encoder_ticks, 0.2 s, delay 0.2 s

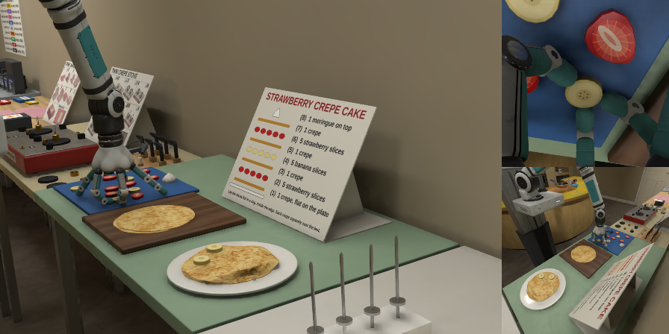R joints -21 53 103 0 23 159, 531 182 9, 0 0 -100, -74 -67 0, 30, tips 0 -25 133, 113 -37 129, 13 18 133, -13 18 133, -113 -37 129. Torso joints 830. Base. Camera -313 -1355 544, 62 74 -26, 75 -65 -6
1810,2653,3223,2050,2314,3855,30,0,-25,133,113,-37,129,13,18,133,-13,18,133,-113,-37,129,830,0,0,2048

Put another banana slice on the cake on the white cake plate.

1810,2645,3227,2050,2318,3855,25,0,-23,132,108,-36,134,12,15,132,-12,15,132,-107,-35,134,830,0,0,2048
